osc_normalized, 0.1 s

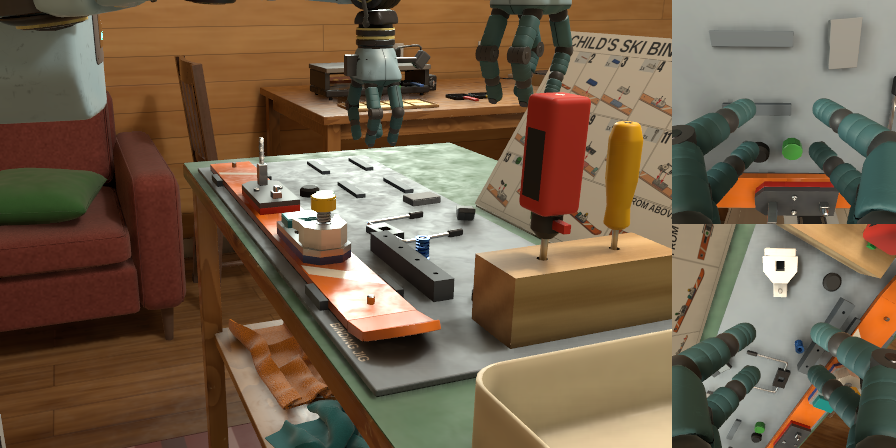R 551 -275 1042, -1 -1 -100, -89 -45 1, 38, tips 19 -27 131, 19 27 131, -19 27 131, -19 -27 131. L 534 99 929, 0 0 -100, 0 -100 0, 39, tips 19 28 131, 19 -28 131, -19 -28 131, -19 28 131. Base. Camera 89 -955 1140, 32 90 -30, 94 -34 0

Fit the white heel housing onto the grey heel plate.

[0.003, 0.002, -0.136, 0.000, 0.000, 0.000, 0.31, 0.000, 0.000, 0.000, 0.000, 0.000, 0.000, 0.000, 0.000, 0.000, 0.000, 0.000, 0.000, 0.000, 0.000, 0.000, 0.000, 0.000, 0.000, 0.28, 0.000, 0.000, 0.000, 0.000, 0.000, 0.000, 0.000, 0.000, 0.000, 0.000, 0.000, 0.000, 0.000, 0.000, 0.000]
